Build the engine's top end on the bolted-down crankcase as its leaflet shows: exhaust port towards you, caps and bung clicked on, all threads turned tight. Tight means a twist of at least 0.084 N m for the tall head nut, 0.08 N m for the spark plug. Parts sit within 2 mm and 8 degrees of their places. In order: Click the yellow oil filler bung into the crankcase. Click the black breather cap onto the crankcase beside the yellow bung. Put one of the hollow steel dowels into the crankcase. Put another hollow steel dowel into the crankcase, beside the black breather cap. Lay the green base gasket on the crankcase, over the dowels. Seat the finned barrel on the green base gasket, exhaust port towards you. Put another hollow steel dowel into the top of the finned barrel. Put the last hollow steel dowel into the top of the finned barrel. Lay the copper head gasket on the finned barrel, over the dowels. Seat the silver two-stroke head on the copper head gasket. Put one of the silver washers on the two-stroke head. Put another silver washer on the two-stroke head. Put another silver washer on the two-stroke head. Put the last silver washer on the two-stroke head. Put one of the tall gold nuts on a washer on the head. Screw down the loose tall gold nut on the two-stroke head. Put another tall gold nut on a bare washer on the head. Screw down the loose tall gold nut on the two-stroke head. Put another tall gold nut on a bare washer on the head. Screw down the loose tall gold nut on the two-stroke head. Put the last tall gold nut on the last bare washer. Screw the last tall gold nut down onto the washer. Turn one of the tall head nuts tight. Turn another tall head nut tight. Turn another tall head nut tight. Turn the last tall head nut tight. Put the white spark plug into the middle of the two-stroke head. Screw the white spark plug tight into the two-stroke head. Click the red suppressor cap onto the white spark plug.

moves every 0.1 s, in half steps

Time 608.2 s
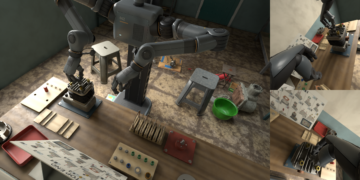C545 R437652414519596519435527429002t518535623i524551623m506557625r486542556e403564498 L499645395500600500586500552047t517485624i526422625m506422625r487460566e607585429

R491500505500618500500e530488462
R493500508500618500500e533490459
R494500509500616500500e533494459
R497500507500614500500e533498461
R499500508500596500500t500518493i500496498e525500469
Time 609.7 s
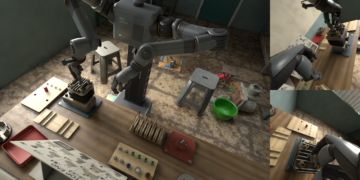C545 R436652414520596480433529568003t517535623i524551623m506557625r486542556e422556482 L498645395500600500586500552047t517485624i526422625m506422625r487460566e607585430

R497502503500492500500t500500499i500501500m500501500
R497502501500452500500t500499500e493492512
R496502499500408500500t500499500i500502500m500503500
R497500497500386500500t500499500i500503500m500503500
R499500497500380500500t499498500i500504500m500504500e467496539
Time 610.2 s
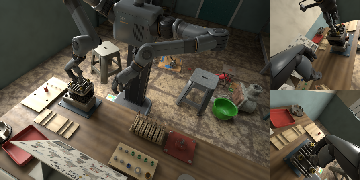C545 R436652414528596497405528510009t518531623i524554623m506560625r486542556e419555486 L499645395500600500586500552047t517485624i526422625m506422625r487460566e607585430

R503500499501382498500t499494500i501510501m500507500r500499504
R503498497501382498500t498494500r500499505e461504543
R504500495498380499500i501508501r500499505
R505500498498382499500t499500500m500501499r500499506e460514540
R506500500499382497500t500502500r500499505
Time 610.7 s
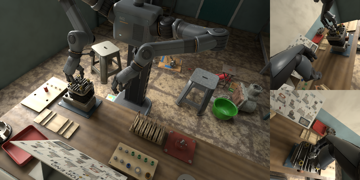C545 R437652414515596523448528419023t516526623i525565624m506566625r487541564e409557496 L498645396500600500586500552047t517485624i526422625m506422625r487460566e607585430

R506498500501382498500r500499504e469520529
R504498500498388499500
R504498500498394499500
R506500500500396500500e464560505
R506500502501394498500e456588502
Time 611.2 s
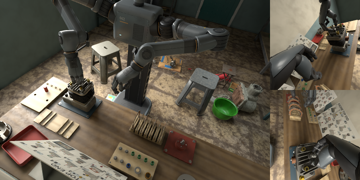C545 R438652415487596524542528414021t517528623i525565624m506566624r487540566e401566501 L499645396500600500586500552047t517485624i526422625m506422625r487460566e607585430

R499500504501392498500e466586493
R496498505501388498500
R500498506500384500500 L500500500
R501500507500382500500e511528461
R500500506502382501500
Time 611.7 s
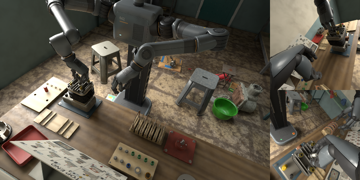C545 R437652416472596500596528496021t517528623i525565624m506566624r487540566e397581495 L499645395500600500586500552047t517485624i526422625m506422625r487460566e607585429

R496500505502382501500e520522456
R496500505502382501500
R494500504502384501500e524508462
R493500501501384503500e523498468
R494500500501382503500e521496474
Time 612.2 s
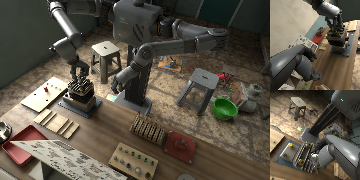C545 R436652416488596475546528584021t517528623i525565624m506566624r487540566e403585486 L498645395500600500586500552047t517485624i526422625m506422625r487460566e607585429

R494500500501384503500e516494481
R494500500501384503500
R496498499501408503500
R498498499501456503500
hold
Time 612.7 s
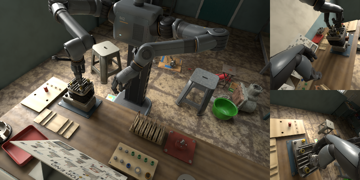C545 R436652416508596473476528593021t517528623i525565624m506566624r487540566e405585483 L498645395500600500586500552047t517485624i526422625m506422625r487460566e607585429

hold
R501500498t500502500i500499500m500498500
Rt500504500i500497500m500496500
R501498498497502501500m500496500
R502498501497510501500t500504500i500497500m500496500
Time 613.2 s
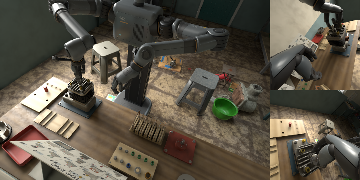C545 R436652415506596472478528593015t517531623i525562624m506562624r487540566e405585483 L498645395500600500586500552047t517485624i526422625m506422625r487460566e607585429

R504500501500548500500t500504500i500497500m500496500e502494501
R504502501500590500500i500497500m500496500
R506500500498610499500t500504500i500496500m500496500e495496507
R504500500498616499500t500504500i500496500m500498500
R504498500498616499500t500499500i500496500m500501500
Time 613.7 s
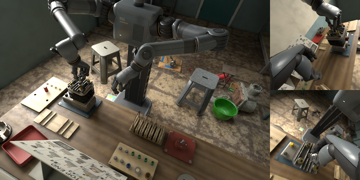C545 R437652415485596476550529581007t517535624i524558624m506559625r487540566e404584484 L499645395500600500586500552047t517485624i526422625m506422625r487460566e607585430

R504500500498616499500i500496500e479492530
R503500497499618497500t501505499i500499500m500497499
R502498494499616497500t501513496i500497498m500493497r500500498e480480539
R502500494498616499500t502520493i499493497m500490496r500500497
R500500494498616499500t502520493i499492497m500488495e486470542
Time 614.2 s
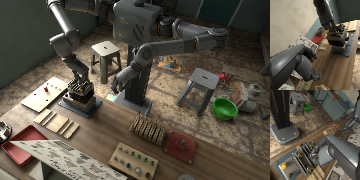C545 R437652415472596505594528481003t517537623i524555624m506559625r487540564e399580494 L498645396500600500586500552047t517485624i526422625m506422625r487460566e607585429

R500500494498614499500i499492497r500500497
R500500494498612499500r500500497
R499500493498610499500e501468524
R497500492500608500500r500500497
R497500492500606500500
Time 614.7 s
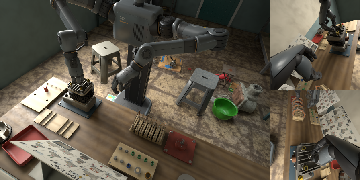C545 R437652415491596525531527409003t517537623i524555624m506558625r487540560e398572501 L499645396500600500586500552047t517485624i526422625m506422625r487460566e607585429

R494500493500606500500
R493498495500610500500r500501498e512482492
R491500496499614502500e515482484
R490500498499618502500e521484474
R490498498500618500500t502519492r500501499e525486465
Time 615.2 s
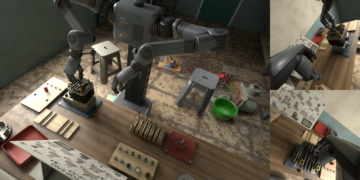C545 R437652414518596520436527428003t517537623i524555624m506558625r487541558e401567499 L499645396500600500586500552047t517485624i526422625m506422625r487460566e607585430

R491498501500618500500e527490459
R491500501500618500500e530492456
R492498503500618500500e532494457
R492498503502618501500
R494498504502602501500
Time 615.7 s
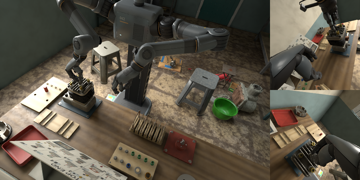C545 R437652414527596492407528523003t517536623i524554623m506557625r487542557e409566488 L499645395500600500586500552047t517485624i526422625m506422625r487460566e607585429

R497498503500576500500
R497498503500558500500e515498484
R497498503500550500500e527482485
R499500504503548499500i500495498r500501499e572434481
R497498503500534500500e577428485
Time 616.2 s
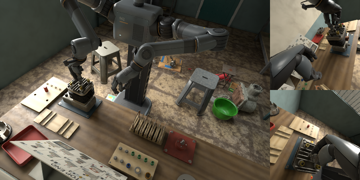C545 R437652414520596480430529566003t517536623i524554624m506558625r486542557e418560483 L498645395500600500586500552047t517485624i526422625m506422625r487460566e607585430

hold
hold
Rt501518494
Rt501515495i500496498m500491495
R493500501502500501500t500506498i500498499m500496498
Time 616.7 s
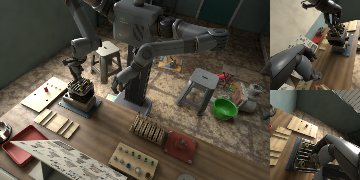C545 R437652414519596479432529568003t517536623i524555623m506557625r486543556e423555482 L499645395500600500586500552047t517485624i526422625m506422625r487460566e607585430

R492500503502496501500t500500499i500501500m500501500
R491500501502460501500t500499499i500502500m500502500e496492511
R492500499501416498500t500499499i500503500m500503500e485490522
R496500499503390499500i500503500m500503500e475492531
R501500498502382501500t501498500i500505501m500505500r500500501
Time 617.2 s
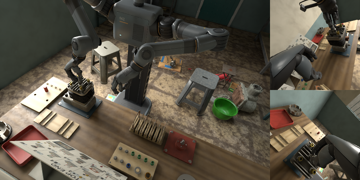C545 R436652414527596495405528514012t518531623i524558623m506561625r486543556e420554486 L498645395500600500586500552047t517485624i526422625m506422625r487460566e607585429

R504500500502382501500t500497500i501507501m500506500r500499505e463500539
R506502500503382499500t499496500r500497506
R506502500503382499500i500504500r500498507e462508541
R506502500501382498500t499499500i500502500r500499505
R506500500501382498500r500500504e464516535
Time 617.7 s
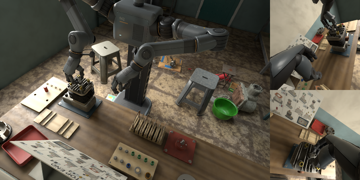C545 R437652414516596522444527421022t517527623i525565624m506566625r487540565e410556496 L498645396500600500586500551047t517485624i526422625m506422625r487460566e607585429

R506500500503380499500t500501500
R506500502503386499500i500501500 L502500501
R506502502501390498500r500500501
R506500502501394498500e465554507 L500500500
R506500502501396498500e457580505
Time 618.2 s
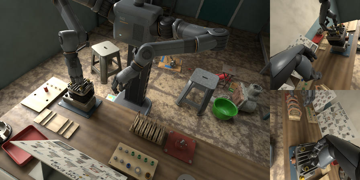C545 R437652414490596526532527409021t517528623i525566624m506566625r487540567e401565500 L499645396500600500586500552047t517485624i526422625m506422625r487460566e607585430

R502500505501398498500e465582497
R499500508501394498500 L498500499
R500500506502388501500
R502500505502386501500
R502500505503384499500e514528458
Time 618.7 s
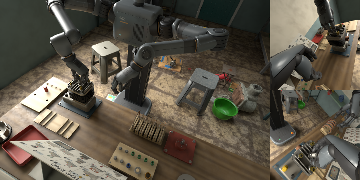C545 R436652415472596504594528479021t517528623i525566624m506566625r487540567e397580496 L498645395500600500586500552047t517485624i526422625m506422625r487460566e607585429

R498500506503382499500
R496500505502384501500e521518457
R496500505504384501500
R496500505503382503500e525504465
R497500503501382503500e525490469
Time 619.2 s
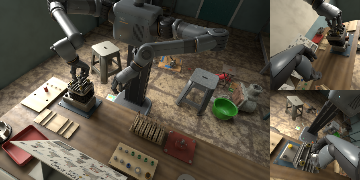C545 R436653416485596475552529581021t517528623i525566624m506566625r487540567e402585486 L498645395500600500586500552047t517485624i526422625m506422625r487460566e607585429

R496498500502384501500
R494498500502384501500e513496484
R494500498501396503500
R498500499501440503500
hold
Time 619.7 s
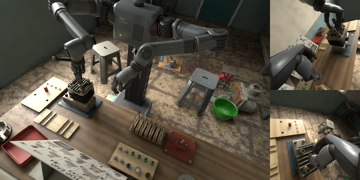C545 R436653415507596473476528593021t517528623i525566624m506566625r487540567e405584483 L498645395500600500586500552047t517485624i526422625m506422625r487460566e607585429

R500500500
hold
Rt500503500i500497500m500496500
R503498499t500504500i500496500m500495500
R503496499m500495500
Rt500503500i500496500m500495500
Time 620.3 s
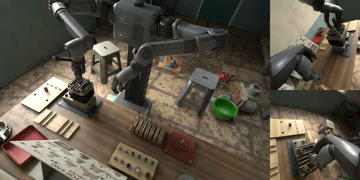C545 R436652415507596473477528593013t517532623i525562624m506561625r487540567e405584483 L498645395500600500586500552047t517485624i526422625m506422625r487460566e607585429

R502500501500516500500t500503500i500496500m500495500
R504500501498558499500t500503500i500496500m500495500
R504500501498596499500t500503500i500496500m500494500e496498505
R504500501500612500500t500499500i500496500m500500499
R504500500500618500500i500496500m500500499e489492517
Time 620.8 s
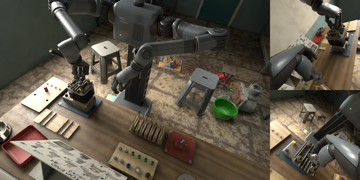C545 R437652416487596475544528585007t517533624i524556624m506557625r487540567e404584483 L499645395500600500586500552047t517485624i526422625m506422625r487460566e607585429

R505502498498618499500i500496500
R505500498498618499500t500501500i500498500m500499500e481486531
R503500497498616499500t501509498i500497499m500495498r500500499
R502498494498616499500t502517495i500494497m500491496r500500497
R501500492498616499500t502520493i499492496m500489495e484474541
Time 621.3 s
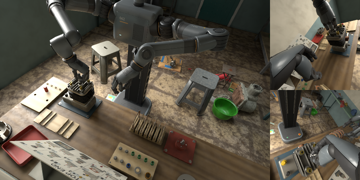C545 R437652416472596501596528498003t517536623i524553624m506558625r487540565e400581492 L498645395500600500586500552047t517485624i526422625m506422625r487460566e607585429

R501500492498616499500m500488494r500500497e489466539
R499500493497614501500m500487494r500500497e492468538
R497500492497612501500r500500497
R494498493498610499500r500500497
R494498493498608499500t501518493r500500497e506468517
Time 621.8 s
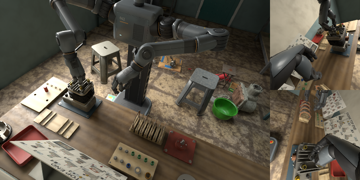C545 R438652415488596524545527415002t517536623i524552623m506558625r487540560e398573501 L499645395500600500586500552047t517485624i526422625m506422625r487460566e607585429

R493500495499606502500e510468506
R491500496499606502500r500501497e512476498
R491500496500610500500e513482490
R490498498500614500500e516486481
R489498500502618501500r500501499e523486470
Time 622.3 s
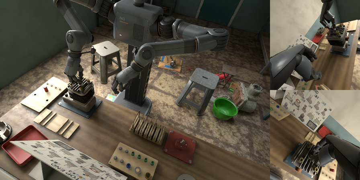C545 R438652414515596523450527418002t517536623i524552623m506558625r487541557e401567500 L499645395500600500586500552047t517485624i526422625m506422625r487460566e607585429

R490498503501618503500e527484465
R491498505499618502500e529488460
R491498505500616500500e531490461
R493498506500618500500e532496459
R494498509500616500500e531500461
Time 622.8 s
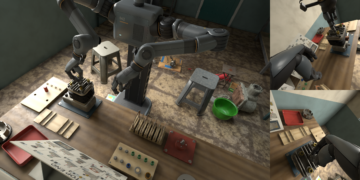C545 R437652414528596499404528498002t517536623i524551623m506558625r487542557e409564489 L499645395500600500586500552047t517485624i526422625m506422625r487460566e607585429

R497498507500596500500e524500471
R500498506502568501500t501519493i500495499r500501500e517500479
R500498504501550498500
R500498504501546498500e515492489
R501502507501544498500t502515495i500498499m500488495e558450484
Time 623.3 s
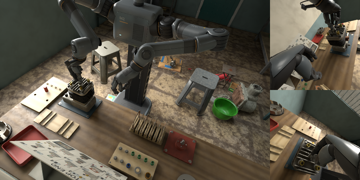C545 R436652414522596482426528561002t516535623i524550624m506558625r486543557e414563483 L498645395500600500586500552047t517485624i526422625m506422625r487460566e607585429

R500500504500532500500m500489495e572436488
R501498503500514500500t502517494i500498499m500489495 L504498501
Rt502518493i500497498m500488493
Rt501517494m500488493
hold
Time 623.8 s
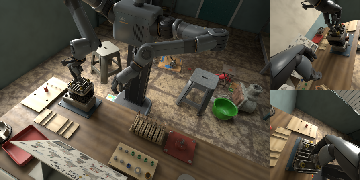C545 R436652414520596480433528568002t517535623i524551623m506558625r486543557e423556482 L498645395500600500586500552047t517485624i526422625m506422625r487460566e607585430

Ri500497499m500488494
Rt501511496i500498499m500492496
R499500504t500503499i500499500m500498499
R496500505500486500500t500499500i500501500m500501500
R497500503500442500500t500499500m500502500e492490514
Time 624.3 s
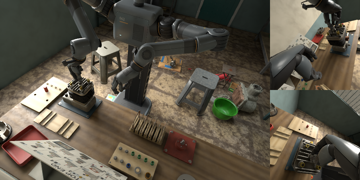C545 R436652414521596482426528562005t517533623i524552623m506558625r486543557e423556482 L499645395500600500586500552047t517485624i526422625m506422625r487460566e607585430

R498500499500402500500t500499500i500503500m500503500
R499500497501384498500t500499500i500503500m500503500
R501502498501382498500t499494500i501510501m500507500r500499502e466498536
R503502499500382500500t499494500i501511501r500499505 L497500501
R505500498500382500500t499494500m500504500r500499505e462506541
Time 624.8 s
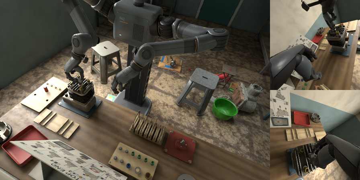C545 R437652414526596510411528465020t517527624i525562624m506566625r487542560e415554490 L498645396500600500586500552047t517485624i526422625m506422625r487460566e607585429

R505500498501382498500t500499500r500499505
R505500498501382498500t500501500r500499505e464514537
R507500499501380498500r500499504
R508500501501382498500t500502500r500499503
R506500500499388497500e474524517 L502500501
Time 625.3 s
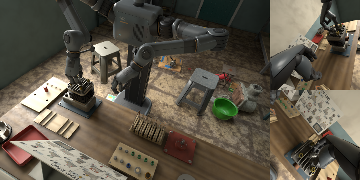C545 R437653415502596528491528405021t517528624i525565624m506566625r487540566e406559499 L498645396500600500586500552047t517485624i526422625m506422625r487460566e607585429

R504500500499392497500e470540512
R506498502501394498500e458568507
R503500503501398498500e458584503
R499500504501396498500e473574493 L498500499
R498500506501392498500 L498500499
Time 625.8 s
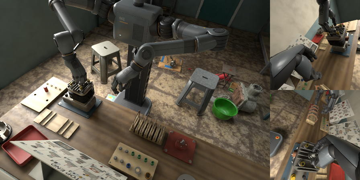C545 R437653415480596519568528433021t517528624i525565624m506566625r487540566e397575500 L498645396500600500586500552047t517485624i526422625m506422625r487460566e607585430

R501498507501388498500
R502498505502386501500e511528461
R501500503502412501500
R501500503501460498500
R499500502
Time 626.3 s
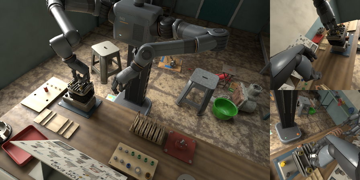C545 R437653415473596498596527504021t517528624i525565624m506566625r487540566e398582493 L499645395500600500586500552047t517485624i526422625m506422625r487460566e607585429

hold
hold
hold
Rt500504500i500498501m500496500
R503498499t500505500i500497501m500494500
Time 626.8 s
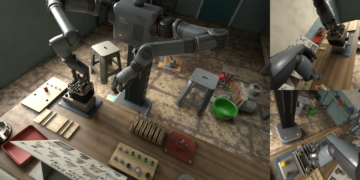C545 R437653415473596499596527503018t517530624i525564625m506564625r487540566e398582493 L498645395500600500586500552047t517485624i526422625m506422625r487460566e607585429

Rt500505500i500496500
Rt500505500i499493500m500494500
R500500500499502502500t500505500i499493500m500494500
R500500500499510502500t500505500m500494500
R501500498500544500500t500500499i499493499m500499499e496484516
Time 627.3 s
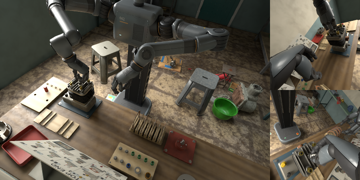C545 R437652415472596501596528496006t516534624i524556625m506557626r487540566e398582493 L498645395500600500586500552047t517485624i526422625m506422625r487460566e607585429

R500500496500584500500t502515495i499493497m500492496r500500499
R498500495500604500500t504529487i499487494m500486492r500500497
R498500495497608501500t506538480i499483491m500481489e494470532
R497500497497608501500r500500497
R497498497498608499500t506536481i499482492m500480489r500500497
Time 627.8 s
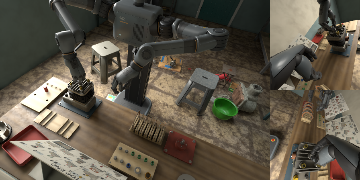C545 R437652415483596521558528424002t516537623i524555624m506557625r487540563e397575501 L498645396500600500586500552047t517485624i526422625m506422625r487460566e607585429

R497498497500608500500e504476510
R495500496500610500500r500500497
R495500496499610502500
R494498498500608500500r500501497e516484481
R494498500500608500500
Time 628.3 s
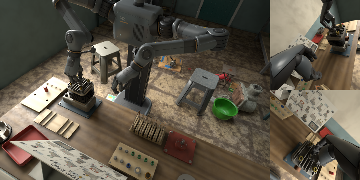C545 R437652414513596524456527414002t516537623i524554624m506557625r487541559e399570501 L498645396500600500586500552047t517485624i526422625m506422625r487460566e607585429

R494498500500610500500
R493498501500610500500r500501498e526490463
R492498503501610498500t506533484i499486493m500481489
R491500505501610498500t508536481i499485493m500479488r500501499e529492460
R493500506501610498500t510536481i499486493m500478487e531492461
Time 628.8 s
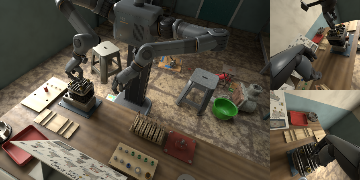C545 R437652414527596501404527493001t510537623i524550623m506558625r487542556e405568491 L499645395500600500586500552047t517485624i526422625m506422625r487460566e607585430

R494498509501610498500t512536481i499489494r500501500e527498464
R494498509501602498500t514536482i499490495e523502470
R497498507501564498500t516536481
R498498506501524496500
Rt518536481i500494497m500476486
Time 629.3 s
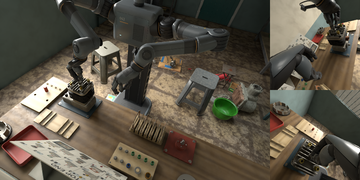C545 R437653414522596486416526548000t508538622i524547622m506559625r486543556e411568484 L499645395500600500586500552047t517485624i526422625m506422625r487460566e607585429

hold
Rt514528488i500496498m500481490
Rt505510497i500498499m500493497
Rt499500500i500501500m500501500
Rt500499500i500501500
Rt501498500i500502500m500503500
Rt501499500i500503500m500503500
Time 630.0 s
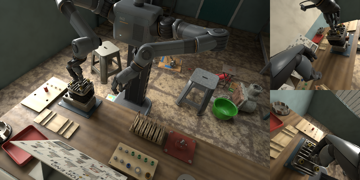C545 R436653414523596486417527549004t506534623i524549622m506560625r486543556e410568485 L498645395500600500586500552047t517485624i526422625m506422625r487460566e607585429

R500498504t503496500i501509501m500506500r500499502
Rt507493500i501516502m500506500r500499505
Rt509494500i502518502m500503499r500497507
Rt508496500i501510501r500498507 L502500501
Rt504500501i500503501r500499505
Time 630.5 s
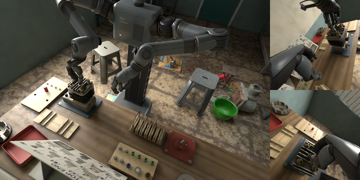C545 R436652415524596486417528549022t514527623i525566624m506566625r487541562e410568485 L498645396500600500586500551047t517485624i526422625m506422625r487460566e607585429

R503500499t501501501i500499501r500500503
hold
Ri500499500r500500501
hold
R499500502
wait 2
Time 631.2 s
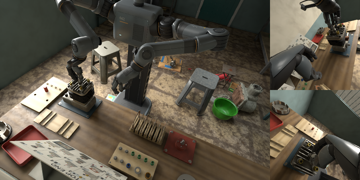C545 R436652415524596486417528549021t517528624i525566625m506566624r487540567e410568485 L499645395500600500586500552047t517485624i526422625m506422625r487460566e607585430

R497500501 L497498501
R497502501499492502500
R498502499499458502500
R500500496500422500500 L500500500
R500498496503406499500e478500528
